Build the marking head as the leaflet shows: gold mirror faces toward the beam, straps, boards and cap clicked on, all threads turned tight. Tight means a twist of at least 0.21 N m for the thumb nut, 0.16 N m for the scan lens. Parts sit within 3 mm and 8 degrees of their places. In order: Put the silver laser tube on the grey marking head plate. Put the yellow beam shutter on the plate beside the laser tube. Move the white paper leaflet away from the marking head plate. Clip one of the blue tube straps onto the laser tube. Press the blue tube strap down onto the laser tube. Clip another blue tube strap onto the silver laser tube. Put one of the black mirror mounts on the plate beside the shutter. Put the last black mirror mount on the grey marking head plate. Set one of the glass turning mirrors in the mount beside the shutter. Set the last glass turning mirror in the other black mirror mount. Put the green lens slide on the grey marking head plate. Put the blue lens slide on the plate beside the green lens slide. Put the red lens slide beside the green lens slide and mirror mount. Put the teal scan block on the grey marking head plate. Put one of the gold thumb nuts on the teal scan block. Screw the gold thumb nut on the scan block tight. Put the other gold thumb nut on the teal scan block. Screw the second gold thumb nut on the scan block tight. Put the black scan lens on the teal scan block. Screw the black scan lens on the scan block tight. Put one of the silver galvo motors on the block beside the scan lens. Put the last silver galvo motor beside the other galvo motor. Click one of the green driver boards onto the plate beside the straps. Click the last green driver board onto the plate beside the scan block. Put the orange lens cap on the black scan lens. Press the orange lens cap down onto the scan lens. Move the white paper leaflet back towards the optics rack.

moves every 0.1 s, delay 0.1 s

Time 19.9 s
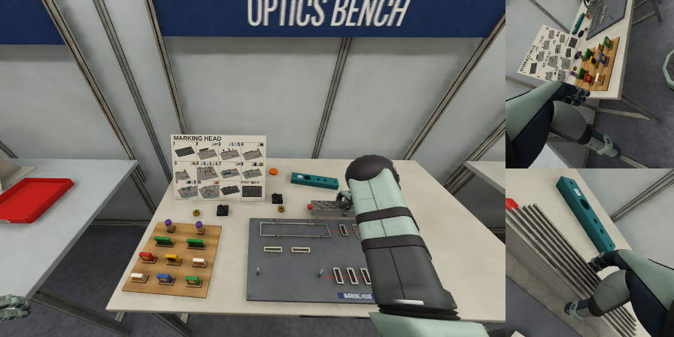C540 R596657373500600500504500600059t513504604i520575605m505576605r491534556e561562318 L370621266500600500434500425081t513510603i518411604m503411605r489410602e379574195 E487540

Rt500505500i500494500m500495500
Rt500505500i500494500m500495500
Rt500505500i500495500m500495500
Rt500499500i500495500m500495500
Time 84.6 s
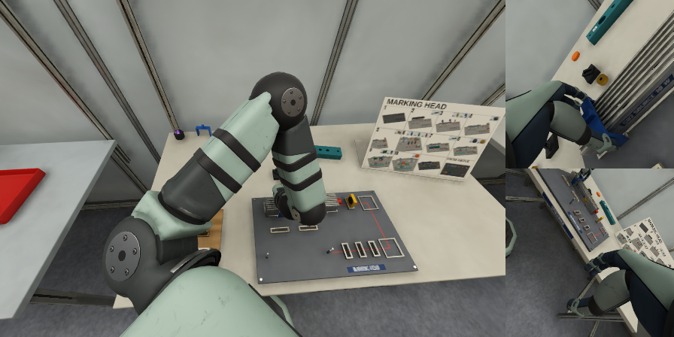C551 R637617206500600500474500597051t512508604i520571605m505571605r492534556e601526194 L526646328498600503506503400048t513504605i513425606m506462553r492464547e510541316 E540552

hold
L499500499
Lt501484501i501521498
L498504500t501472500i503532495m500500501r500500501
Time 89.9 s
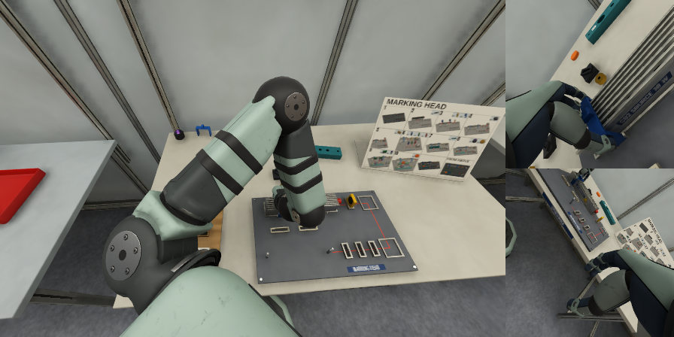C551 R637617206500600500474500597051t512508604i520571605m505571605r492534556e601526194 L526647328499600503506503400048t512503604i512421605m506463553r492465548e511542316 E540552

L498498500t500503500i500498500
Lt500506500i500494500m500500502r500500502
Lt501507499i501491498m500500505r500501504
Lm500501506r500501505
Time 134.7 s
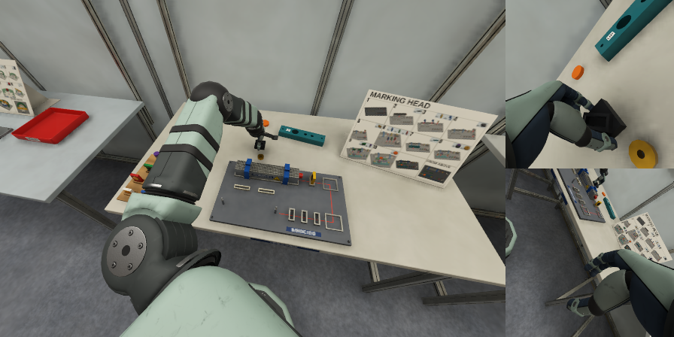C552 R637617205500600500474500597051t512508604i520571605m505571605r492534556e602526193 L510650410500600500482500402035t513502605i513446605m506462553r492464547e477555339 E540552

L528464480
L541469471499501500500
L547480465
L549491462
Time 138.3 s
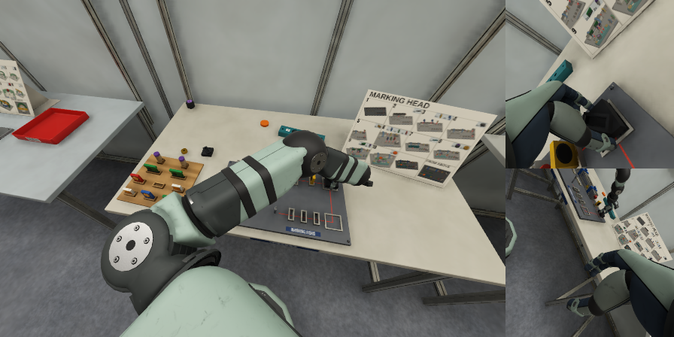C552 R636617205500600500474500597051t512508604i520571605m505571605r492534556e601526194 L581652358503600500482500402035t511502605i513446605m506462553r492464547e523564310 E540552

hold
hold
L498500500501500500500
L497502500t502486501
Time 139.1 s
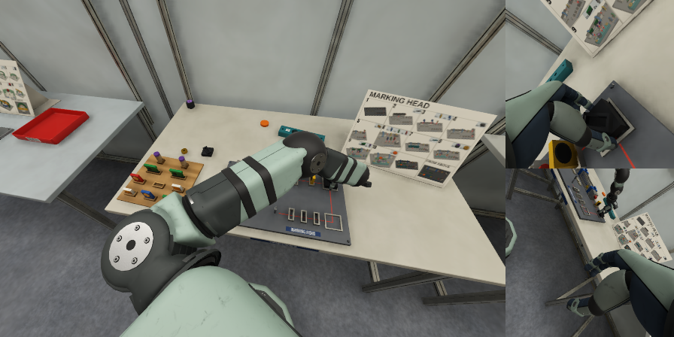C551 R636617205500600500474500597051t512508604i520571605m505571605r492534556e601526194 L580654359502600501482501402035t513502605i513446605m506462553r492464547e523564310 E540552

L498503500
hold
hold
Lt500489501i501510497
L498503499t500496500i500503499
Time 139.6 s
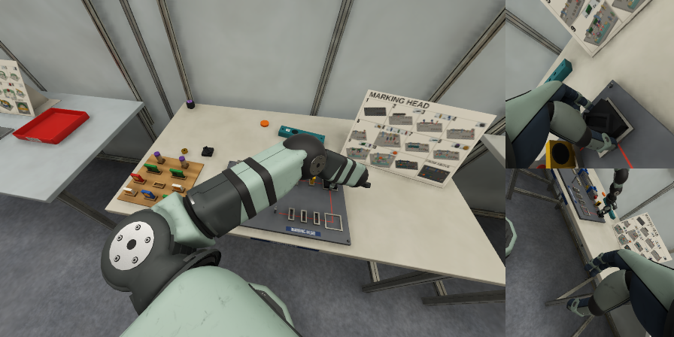C551 R636617206500600500474500597051t512508604i520571605m505571605r492534556e601526194 L581655359503600501482502402036t513503605i513447605m506462553r492464547e524566311 E540552

Lt500500501i500499500
Lt500500501
Lt500500501i500499500
L498501499t500499500i500498500
L498494499t500501500i500496500
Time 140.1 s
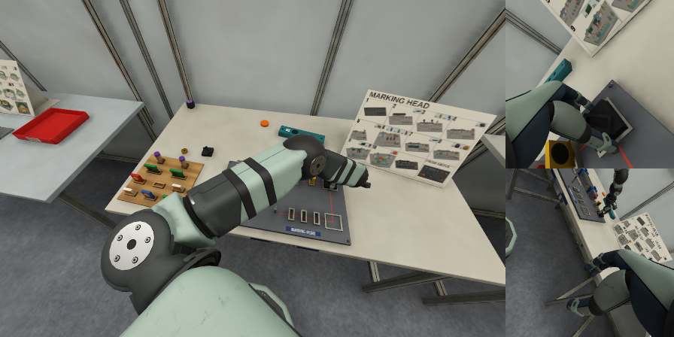C551 R636617206500600500474500597051t512508604i520571605m505571605r492534556e601526194 L581655359503600501482501402039t512506605i513446605m506462553r492464547e524566310 E540552

L497484500t501504499i500489500m500501503r500501502
L493467503i500486500m500500505r500502505
L487455505t500504499i500486500m500500505r500502506
L471456509i500488500m500500505r500501505
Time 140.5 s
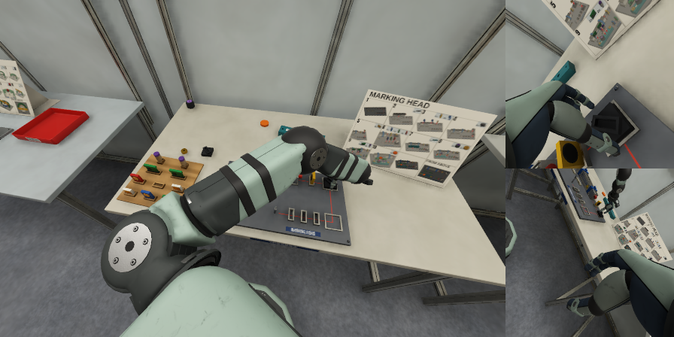C552 R636617205500600500474500597051t512508604i520571605m505571605r492534556e601526194 L579648359502600501482501402047t513509604i513435605m506463556r492465549e522559311 E540552

L454466512500499500500t499500500i500492500m500501504r500500504
L444481517t500499500i500495500m500501503
L441492520t500498501
L438498521499499501500t500498501m500500501
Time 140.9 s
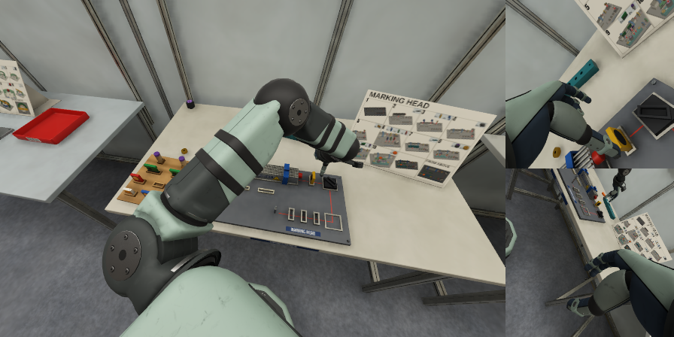C551 R636617206500600500474500597051t512508604i520571605m505571605r492534556e601526194 L563634365503600501482502402054t513510603i512423605m506464561r492466555e509541317 E540552

L437500520t500497501
L437500521500499500500t500497501
L437499522500499500500t500497500e454493518
L437498521500499501500t500497500e452494515
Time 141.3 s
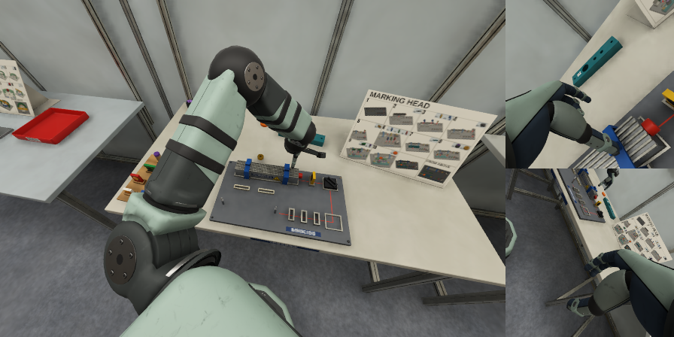C552 R636617205500600500474500597051t512508604i520571605m505571605r492534556e601526194 L537634373502600501483501401051t513507604i512422605m506464562r492466555e491534325 E540552

L437498521500499501500t500497500
L438500520t500498500
L438503519500499500500t500498500
L439502518t500497500
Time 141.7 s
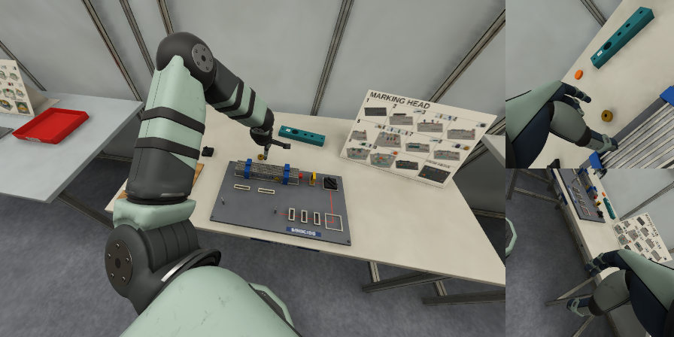C552 R637617205500600500474500597051t512508604i520571605m505571605r492534556e602526193 L511633382501600501485501401048t513503605i512422605m506464562r492466555e470532330 E540552

L439499517500499501500t500497500
L438497518500499501500
L436498520
L436500522499499500500t500499500
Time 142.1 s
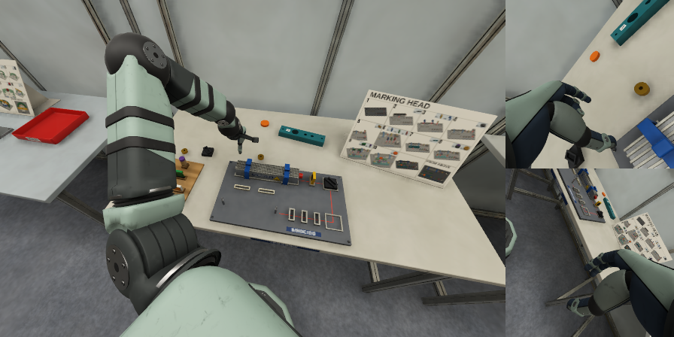C552 R637617205500600500474500597051t512508604i520571605m505571605r492534556e602526193 L486633390500600501486501401044t513500605i512422605m506464562r492466555e451532330 E540552

L437502523
L439506521500499500500
L443512518e474520500
L455522513500499501500e481526505
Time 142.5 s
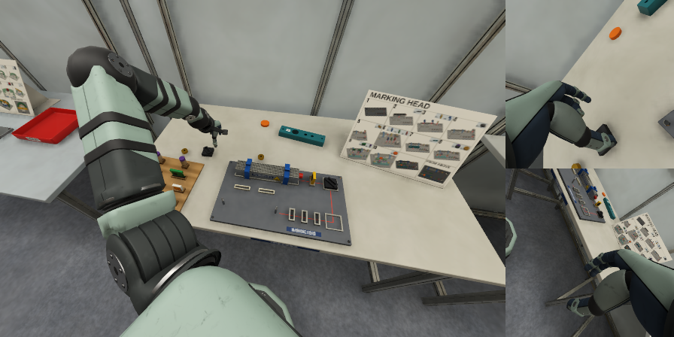C552 R637617205500600500474500597051t512508604i520571605m505571605r492534556e602526193 L460635399501600500487500401043t513499605i512422605m506464562r492466555e436537328 E540552

L469530509
L483530505
L493524501501499500500
L498512499
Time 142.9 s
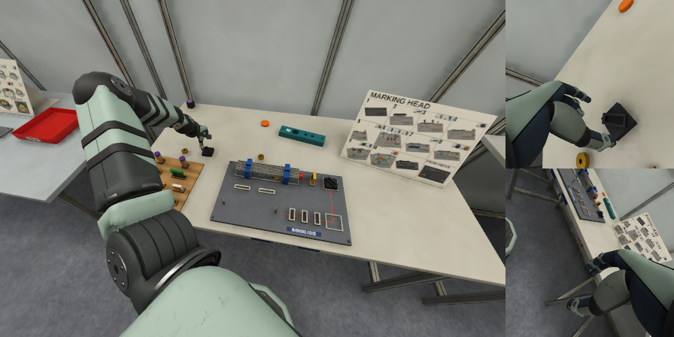C552 R637617205500600500474500597051t512508604i520571605m505571605r492534556e602526193 L446646404500600499488499401043t513499605i512422605m506464562r492466555e430548330 E540552

L500503498
hold
hold
hold
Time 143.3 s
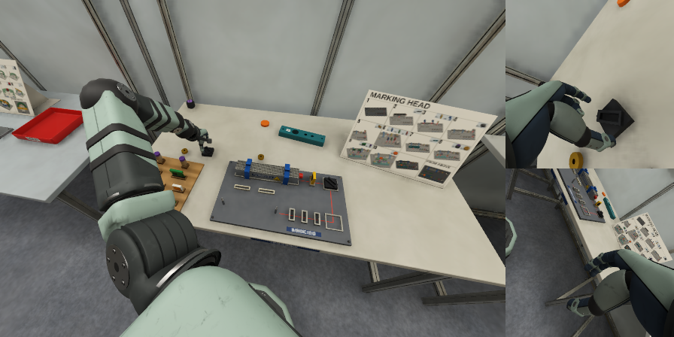C552 R637617205500600500474500597051t512508604i520571605m505571605r492534556e602526193 L445649404500600500489500401043t513499605i512422605m506464562r492466555e430550331 E540552

hold
L500499499
L501499499
hold
hold
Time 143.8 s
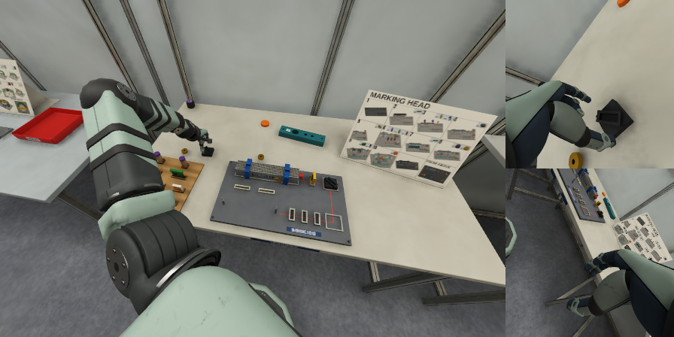C552 R637617205500600500474500597051t512508604i520571605m505571605r492534556e602526193 L445649404500600500489500401043t513499605i512422605m506464562r492466555e430550331 E540552

hold
L501507499
L503516498500501500500
L503521497
L501518498
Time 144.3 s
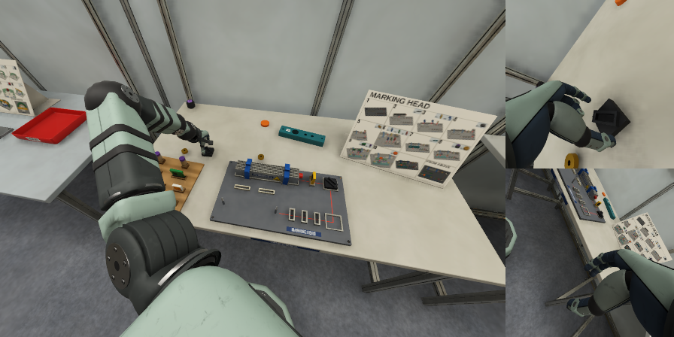C552 R637617205500600500474500597051t512508604i520571605m505571605r492534556e602526194 L446653404500600500488500401043t513499605i512422605m506464562r492466555e431553332 E540552

L500511499
hold
hold
hold
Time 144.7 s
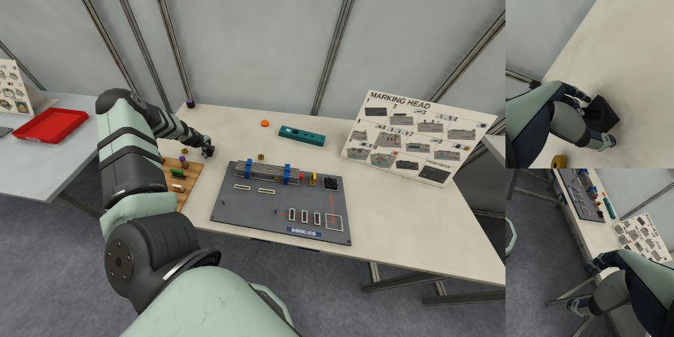C552 R637617205500600500474500597051t512508604i520571605m505571605r492534556e602526193 L446658403500600500488500401043t513499605i512422605m506464562r492466555e431556334 E540552

hold
L499499500t500499500i500502500
Lt500496500i500505500
Li500505500
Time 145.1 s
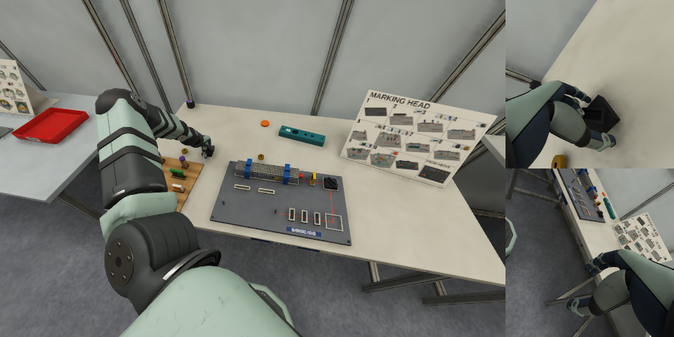C552 R637617205500600500474500597051t512508604i520571605m505571605r492534556e602526193 L446658403500600500488500401042t513498605i513423605m506464562r492466555e431556334 E540552

Lt500496500i500505500
Lt500497500i500505500
Lt500497500i500505500
Lt500497500i500505500
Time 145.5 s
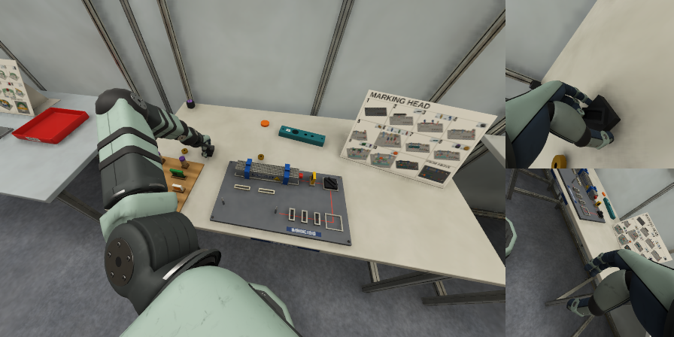C552 R637617205500600500474500597051t512508604i520571605m505571605r492534556e602526193 L446658403500600500488500401034t513494605i513430605m506464562r492466555e431556334 E540552

Lt500497500i500505500
Lt500496500i500505500
Lt500501500i500501500
Lt500495500i501506500
Lt500489499i501511498m500500497r500500498
Lt501485498i502514497
Li501513498r500500497
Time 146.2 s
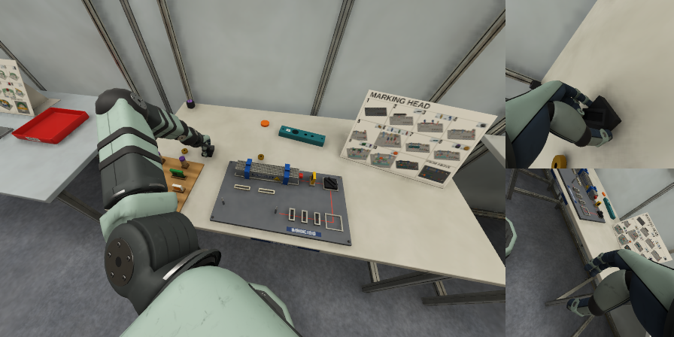C552 R637617205500600500474500597051t512508604i520571605m505571605r492534556e602526193 L446658403500600500488500401029t513491605i513435605m506463560r492466554e431556334 E540552

Lt501484498i501515498m500500497
L500498500r500500498
L500493499m500500497r500500498
L500486499i502515497m500500497r500500498
L500481499
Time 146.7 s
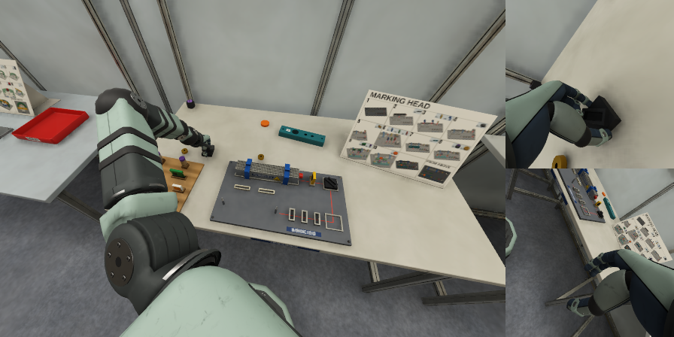C552 R637617205500600500474500597051t512508604i520571605m505571605r492534556e602526193 L446657403500600500488500401029t513490604i512435606m506463557r492466551e431556333 E540552

L500480499m500500498r500500498
L501486499
hold
L499499499m500499499r500499499
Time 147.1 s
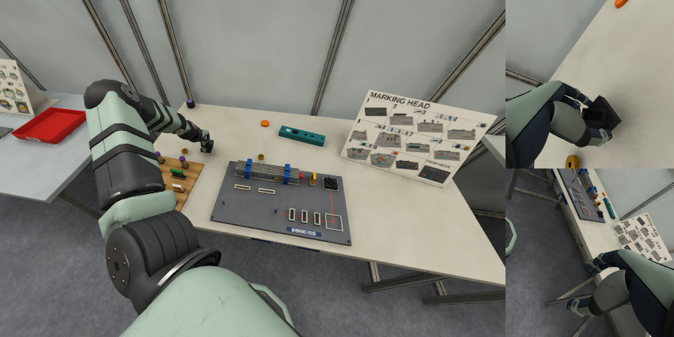C552 R637617205500600500474500597051t512508604i520571605m505571605r492534556e602526193 L447650404500600500488500401029t513491604i513435605m506463554r492466549e431551332 E540552

hold
hold
hold
L502485498r500499499
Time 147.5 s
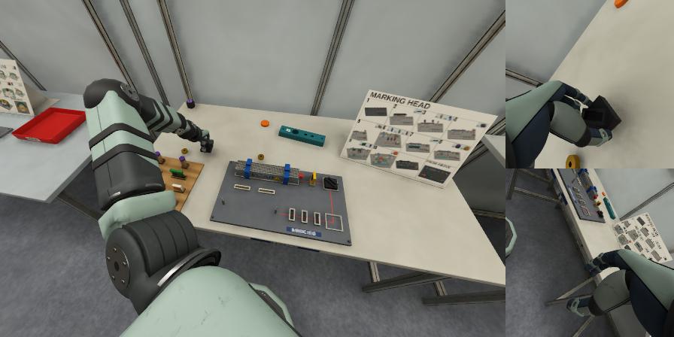C552 R637617205500600500474500597051t512508604i520571605m505571605r492534556e602526193 L447651403500600500488500401029t513491604i513435605m506462553r492465548e431551332 E540552

L505470497500501500500
L515458488500506500500
L526456477500511500500e500464481
L540465470500515500500e504468483
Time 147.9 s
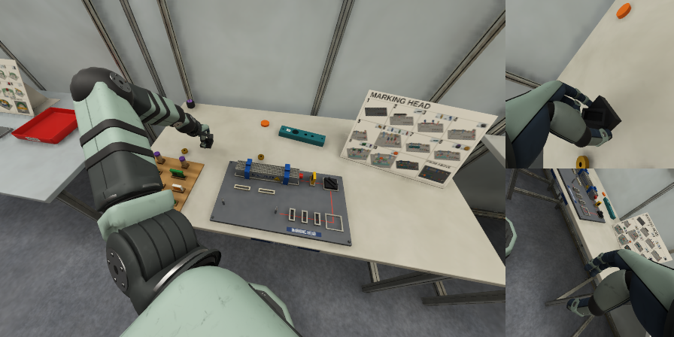C552 R637617205500600500474500597051t512508604i520571605m505571605r492534556e602526193 L450640401500600500484500401029t513491604i513435605m506462553r492464547e431542328 E540552

L550479466500518500500e510477490
L556493465500519500500e513486497
L557501464499520500500e514492502
L556502461499520500500e516494503
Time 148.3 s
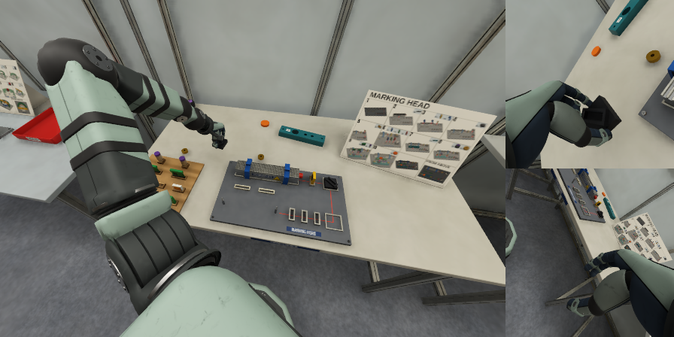C551 R637617206500600500474500597051t512508604i520571605m505571605r492534556e602526194 L470631389500600501461500408029t513491604i513435605m506462553r492464547e434532324 E540552

L555500459500520500500
L553498458500520499500
L552498459500520499500
L553499462499520500500
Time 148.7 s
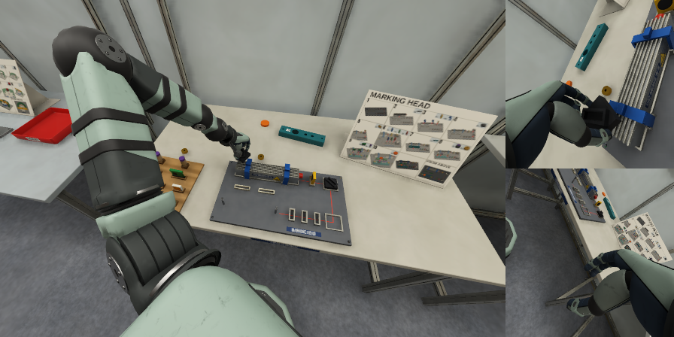C552 R637617205500600500474500597051t512508604i520571605m505571605r492534556e602526193 L493631372500600500436500424029t513491604i513435605m506462553r492464547e441528324 E540552

L555500464499520500500
L556500462499521500500
L554500459500521499500
L552498458500520499500
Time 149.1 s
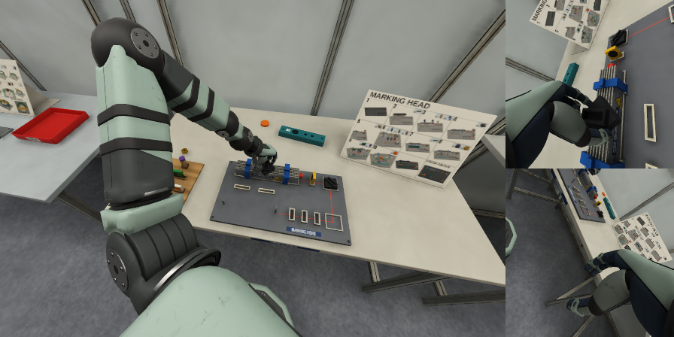C552 R637617205500600500474500597051t512508604i520571605m505571605r492534556e602526193 L517631356499600500416499446029t513491604i513435605m506462553r492464547e456527327 E540552

L551496459500520499500e538500499
L552497461500520500500e541503498
L554499462499520500500
L556501463499520500500
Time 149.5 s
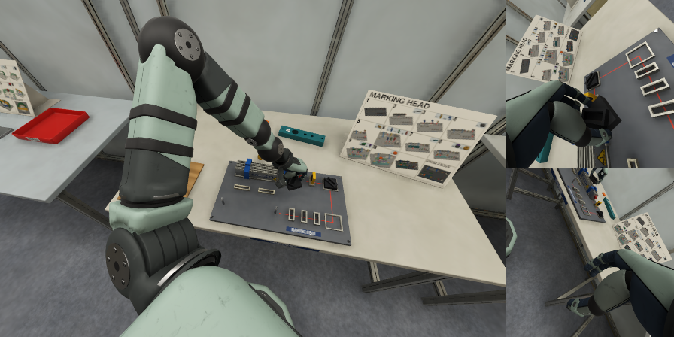C551 R637617205500600500474500597051t512508604i520571605m505571605r492534556e602526194 L539631339499600500404499473029t513491604i513435605m506462553r492464547e472527326 E540552

L555502463500520499500
L551508464500519499500
L546516466500518499500
L536529474500514500500
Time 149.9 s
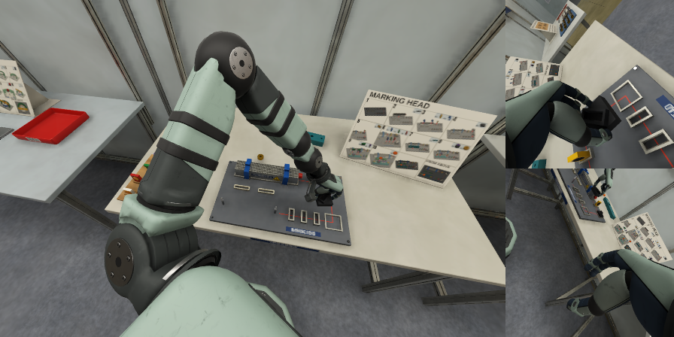C551 R637617205500600500474500597051t512508604i520571605m505571605r492534556e601526194 L563633323499600500400499502029t513491604i513435605m506462553r492464547e492531323 E540552

L524537482500510500500
L511534491
L502524498500501499500
L498512500
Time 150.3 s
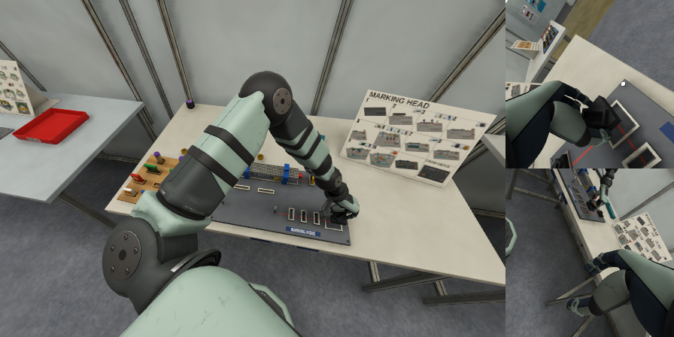C551 R636617205500600500474500597051t512508604i520571605m505571605r492534556e601526194 L574647315498600499402498518029t513491604i513435605m506462553r492464547e505544322 E540552

hold
hold
hold
hold
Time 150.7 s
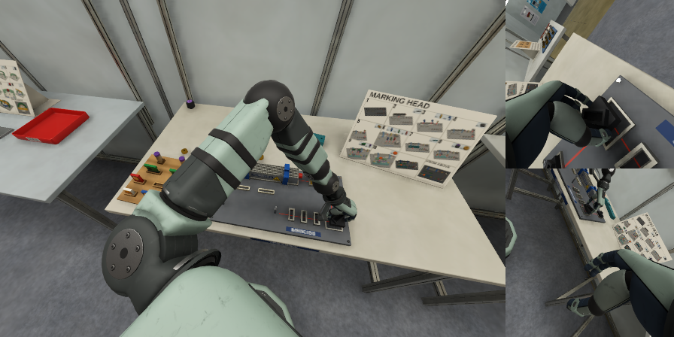C551 R636617205500600500474500597051t512508604i520571605m505571605r492534556e601526194 L575650315499600500402499518029t513491604i513435605m506462553r492464547e507546322 E540552

Lt502484498
L498499501
L497499501
hold
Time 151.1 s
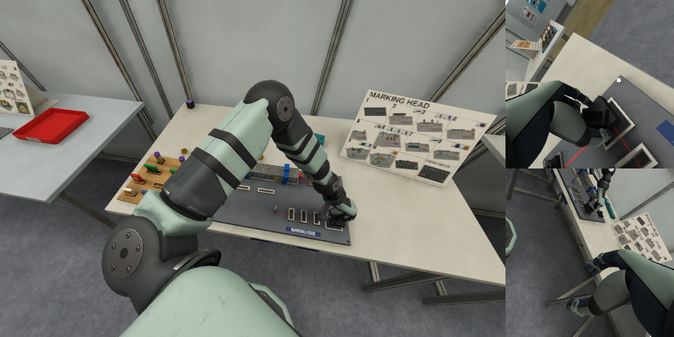C552 R636617205500600500474500597051t512508604i520571605m505571605r492534556e601526194 L574650315499600500402499518029t513491604i513435605m506462553r492464547e507546322 E540552

hold
hold
L496499498501501499500
L494500497502502499500
hold
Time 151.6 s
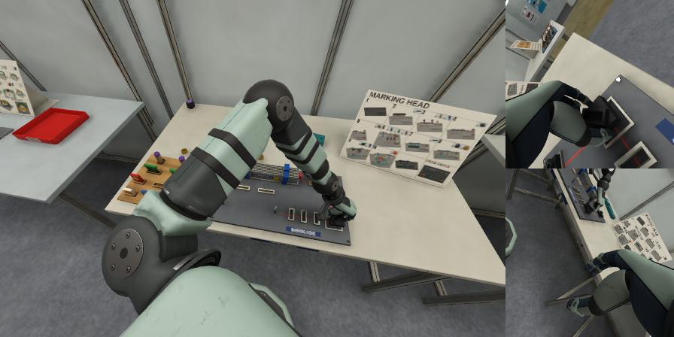C552 R636617205500600500474500597051t512508604i520571605m505571605r492534556e601526194 L574650315499600500402499518029t514491604i513435605m506462553r492464547e506546322 E540552

hold
L498503500
L498506499
L498509499
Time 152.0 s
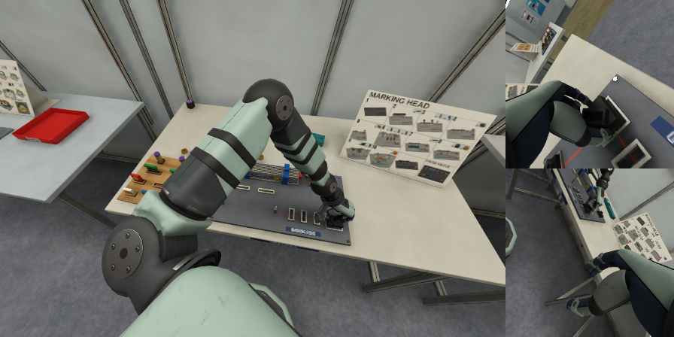C551 R636617205500600500474500597051t512508604i520571605m505571605r492534556e601526194 L573651314500600501402500519029t514491604i513435605m506462553r492464547e506546323 E540552

L498508500
L498505500
hold
L498501499
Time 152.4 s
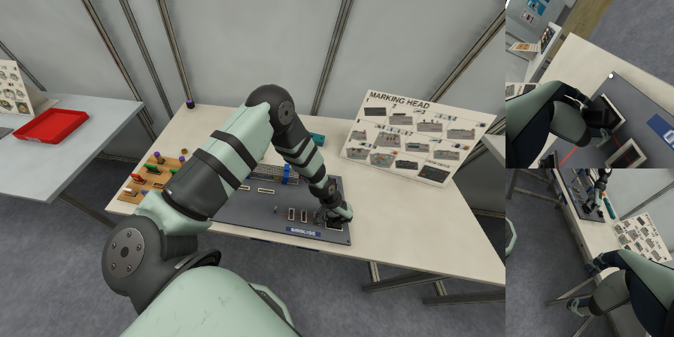C551 R636617205500600500474500597051t512508604i520571605m505571605r492534556e601526194 L573654314500600501402500519029t514490604i513435605m506462553r492464547e507549323 E540552

hold
L498500499
L497496499
L497492499
L498492499
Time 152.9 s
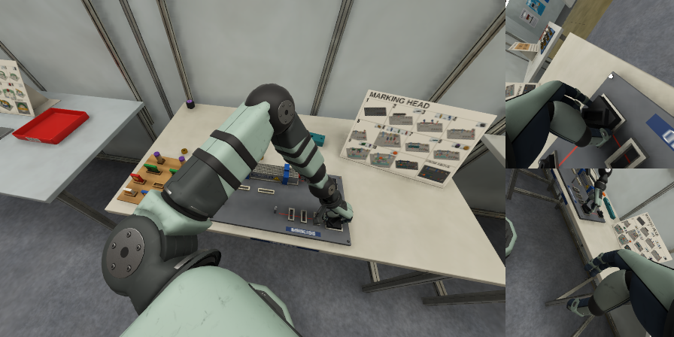C552 R636617205500600500474500597051t512508604i520571605m505571605r492534556e601526194 L572653314500600501402499519029t514490604i513435605m506462553r492464547e507548323 E540552

hold
hold
hold
L501500501501500500500t500485498
L502500502
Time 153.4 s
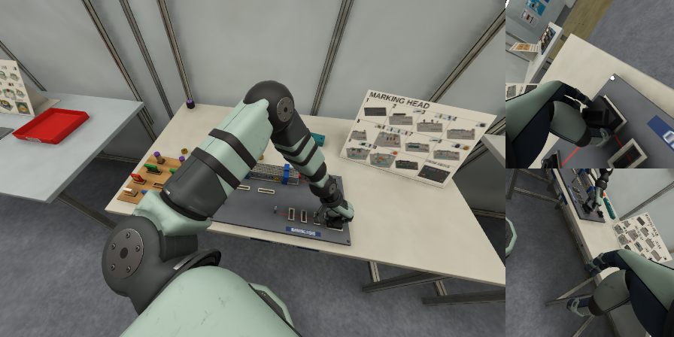C551 R636617205500600500474500597051t512508604i520571605m505571605r492534556e601526194 L573652314500600501402499519029t514490604i513435605m506462553r492464547e507547322 E540552

L501500502
hold
L498503500
L498506500
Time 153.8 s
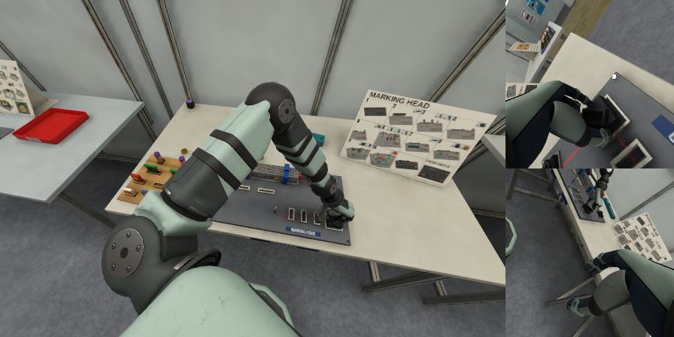C551 R636617205500600500474500597051t512508604i520571605m505571605r492534556e601526194 L573652315500600502402499519029t513490604i513435605m506462553r492464547e507547322 E540552

L498505500
hold
hold
L499500501501499500500t500488499i501512498
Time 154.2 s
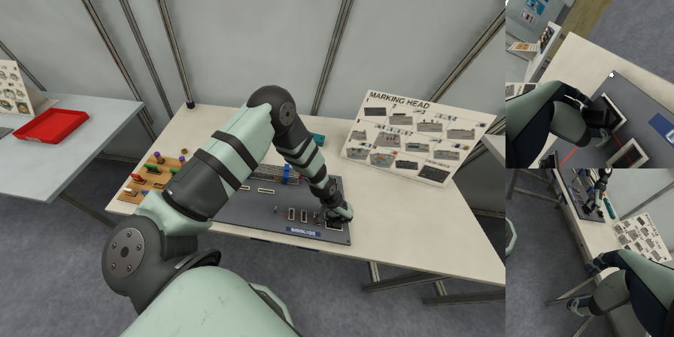C551 R636617205500600500474500597051t512508604i520571605m505571605r492534556e601526194 L573654315500600502402499519029t513490604i513435605m506462553r492464547e508549323 E540552

Lt500496500i500504500
Lt500501500i500499500
hold
Li500499500
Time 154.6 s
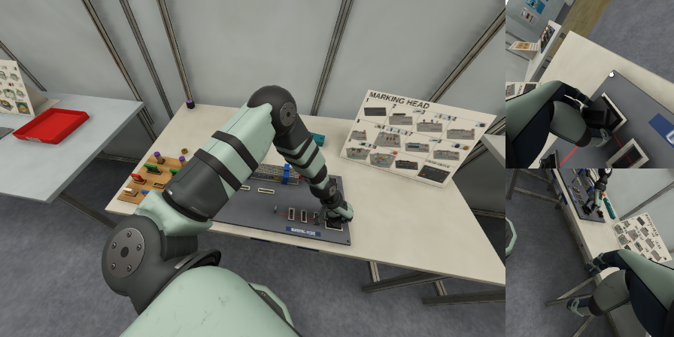C551 R636617206500600500474500597051t512508604i520571605m505571605r492534556e601526194 L573654315500600503402499519031t514492605i513434606m506462553r492464547e508549322 E540552

Lt500501500i500499500
L498492499t500503500i500497500
L498485499t499507500i500492500m500501503r500501502
L497482499t499508500i500490500m500501506r500502505
